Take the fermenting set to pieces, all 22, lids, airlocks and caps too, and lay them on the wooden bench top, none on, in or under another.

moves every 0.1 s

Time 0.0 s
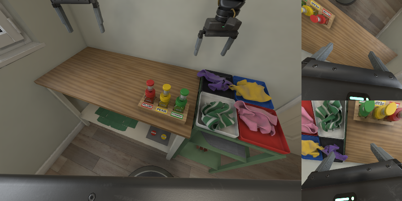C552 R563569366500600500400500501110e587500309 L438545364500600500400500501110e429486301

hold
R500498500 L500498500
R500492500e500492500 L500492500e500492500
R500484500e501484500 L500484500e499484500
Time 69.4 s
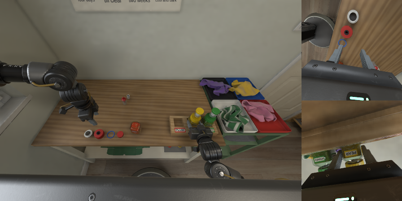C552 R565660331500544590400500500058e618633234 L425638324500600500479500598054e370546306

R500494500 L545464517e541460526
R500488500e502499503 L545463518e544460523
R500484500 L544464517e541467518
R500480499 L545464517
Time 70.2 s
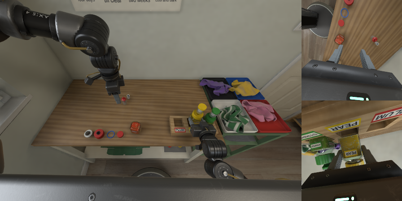C552 R565651331500544590400500500058e616634235 L460609338500600500479500598054e404519319

L520484507
R499498500501500500500 L508492504
hold
hold
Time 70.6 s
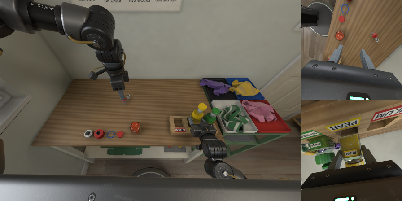C552 R565650331500544590400500500058e617634235 L464606339500600500479500598054e410516319

hold
hold
R496497499
R489493500500499500500
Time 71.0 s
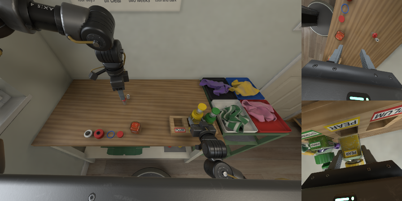C552 R564650331500544590400500500058e616634234 L464606339500600500479500598054e409516319

R477489502500496500500
R465487505501491500500
R451489509501483500500
R443493511501476500500e525480545
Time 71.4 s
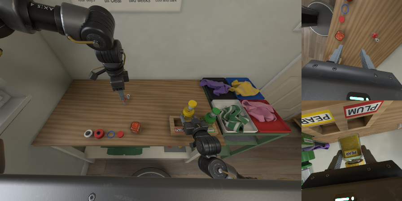C552 R552646333489543589401500488058e611638239 L464606339500600500479500598054e409516320

R439497512501471500500e537467559
R439499511500470500500
R439501510499469500500
R440500509499469500500 L500499500
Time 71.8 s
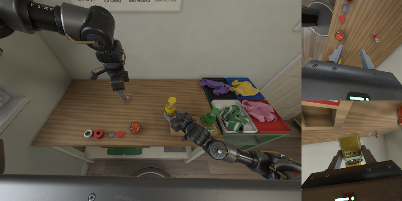C552 R523645338451543576416501446058e620626263 L464606339500600500479500598054e409516319

R440500509499469500500 L503499501
R441500508499470500500 L508499503
R441500508499469500500e475478557 L517499505
R442500508499470500500e468479554 L524499507
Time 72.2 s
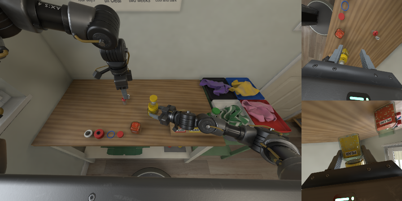C552 R499646342424543549446500416058e615616286 L469606341500600500479500598054e413516320

R445499508500471500500 L526501508
R450499507500473499500 L523505508
R461498505500479500500 L518510506
R474498503500487500500 L513513504
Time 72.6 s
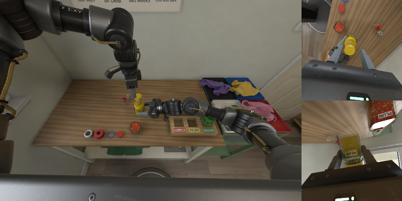C552 R481646344413544521477501403058e600610303 L477609344500600499479501598054e422518323

R489499501500494500500 L508511502
L505507500
L502504499
R500499500
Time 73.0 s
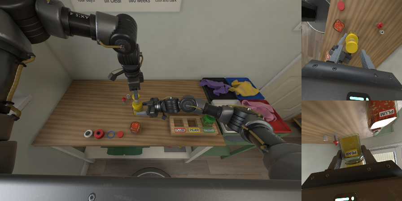C552 R479646345412544518480501402058e597609306 L479612345500600500479500598054e424521324

L500500500
hold
hold
L500505500
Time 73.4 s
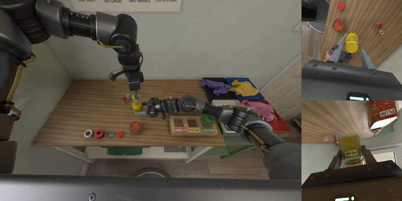C552 R479646345412544518480501402058e597609306 L479612345500600500479500598054e425521324

L500511500500499500500
L499515500
L499514500
L499509500
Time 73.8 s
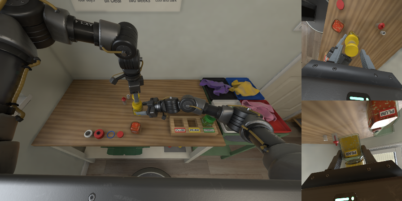C552 R479646345412544518480501402058e597609306 L479617345500600499478500598054e425524326

L500503499
hold
L500499499500500500476
hold
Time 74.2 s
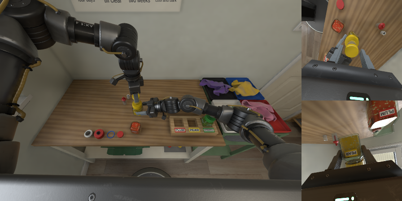C552 R479646345412544518480501402058e597609306 L478618345500600500478500598052e425525326

hold
hold
hold
L500498499
L500496499
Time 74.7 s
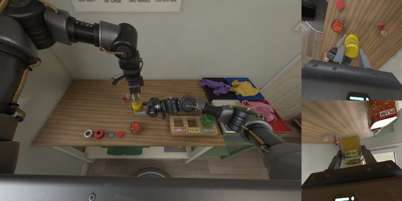C552 R479646345412544518480501402058e597609306 L478617345500600500478500598039e425525326

L500491500
L500487500
L501486500
L500489499e501489496
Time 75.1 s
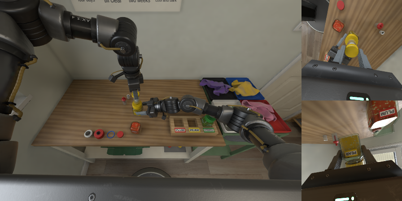C552 R479646345412544518480501402058e597609306 L479613345500600500478500598039e424522325

L500494499
hold
hold
hold
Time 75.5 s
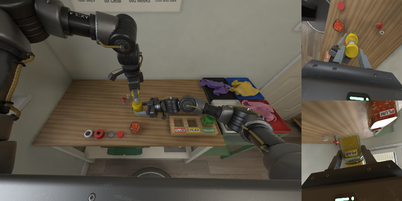C552 R479646345412544519480501402058e597609306 L478612345500600500478500598039e425520324

L492499497
L482499493
L468499489
L458503485
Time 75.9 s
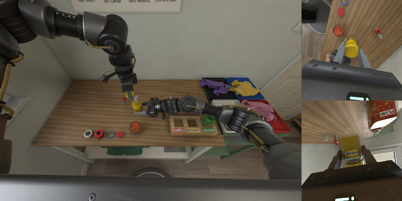C552 R479646345412544518480501402058e596609306 L472611342500600500478500598039e417520323

L460516486500500500500
L470531489
L484546494e489529507
L492556497e497535510
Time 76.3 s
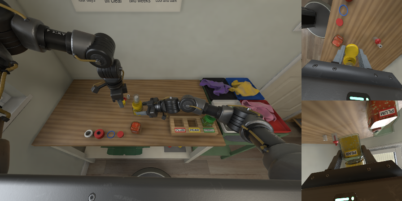C552 R479646345412544519480501402058e597609306 L459626338500600500478500598039e406527323

L496561499
L496561498
L495560497
L494560497
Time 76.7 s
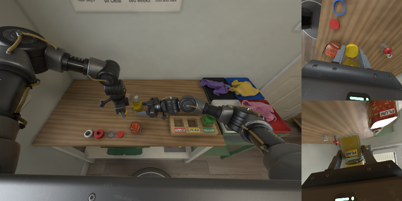C552 R479646345412544519480501402058e597609306 L458647337500600499478501598039e407545327

L492557497e501542503
L491552497e500536500
L492539498
L495528498e495526497
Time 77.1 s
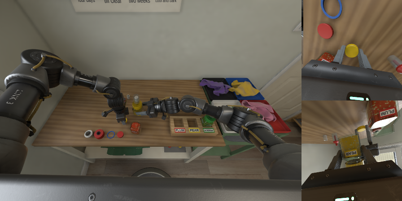C552 R479646345412544518480501402058e597609306 L454670336500600500478500598039e408561327

L498517499e495520497
L499509499501500500514e495515497
L500504500500500500511
hold
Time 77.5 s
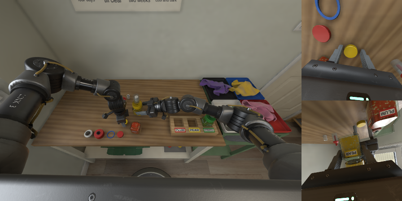C552 R479646345412544519480501402058e597609306 L454673336500600500478500598051e406567326

hold
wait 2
L500494499
L500487499
L501477500501500497500
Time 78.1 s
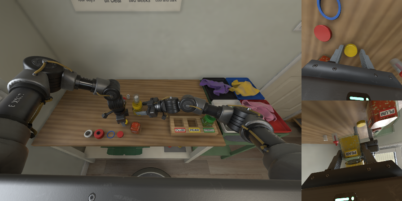C552 R479646345412544518480501402058e597609306 L454671336500600500478500598050e405565326

L502470500502500493504
L502467501505499484500
L504467501507499476500
L504467500508498469500e427502458
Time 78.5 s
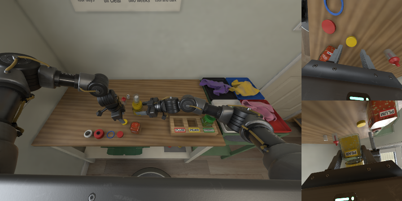C552 R479646345412544518480501402058e596609306 L455659336519598506477499597054e389560320

L505466500509498465500e426508448
L505465501510498463500
L505463502511499463500
L505462502511499462500
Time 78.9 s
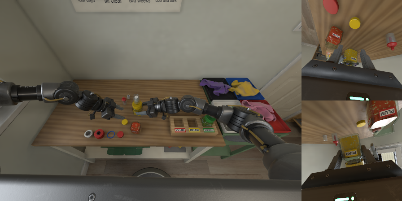C552 R479646345412544518480501402058e597609306 L457647337558580517474498597054e363565298

L505462502511498462500
L507464503511498463500
L511466504511498463500
L518475507511498462500e507540493
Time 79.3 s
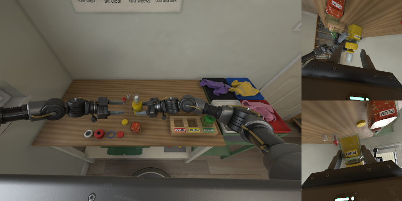C552 R479646345412544518480501402058e597609306 L460632338588539528471497596054e354576283

L522485509511498462500e520552504
L524495509510498463500
L523500508509498466500
L517503504508499474500
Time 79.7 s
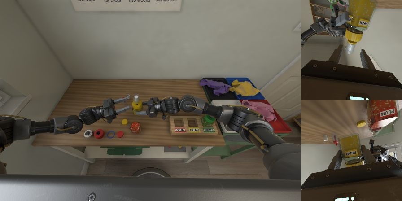C552 R479646345412544519480501402058e597609306 L468626341594488532468499595054e365598285

L512503501506499482500
L506502500503499490500
hold
hold
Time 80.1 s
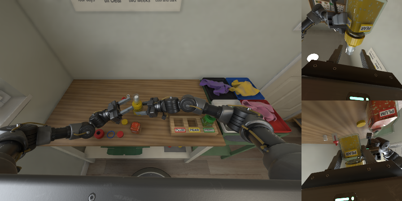C552 R479646345412544519480501402058e597609306 L472627342589466531467500594054e373609285

hold
L506498501
L511496503
L517493505
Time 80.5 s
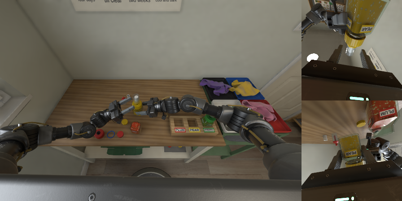C552 R479646345412544519480501402058e597609306 L474626343589466531467500594054e374609286

L520493507
L518493506
L514495505
L507497502
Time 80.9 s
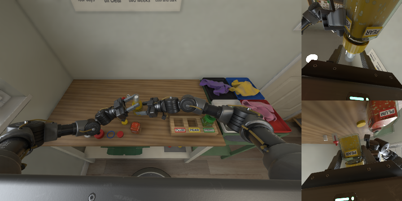C552 R479646345412544518480501402058e597609306 L480624345589466531467500594054e377610289

hold
hold
L500500500500500500469
hold
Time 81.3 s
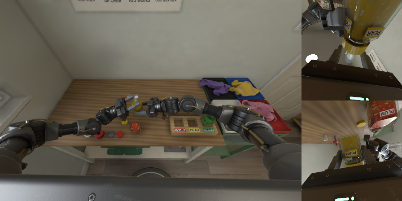C552 R479646345412544518480501402058e597609306 L481623346589466531467500594054e378610290

hold
hold
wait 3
L500498499
L500495499e498495503
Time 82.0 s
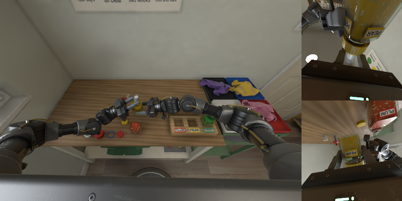C552 R479646345412544518480501402058e597609306 L481623346589466531467500594033e378610289

L500490500
L500485500
L500486499
L500488499
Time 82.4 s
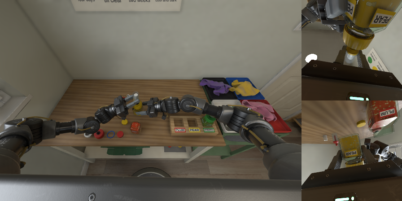C552 R479646345412544518480501402058e597609306 L481618346589466532467500594033e376607291

L500493499
L500497500
hold
hold
L493499497
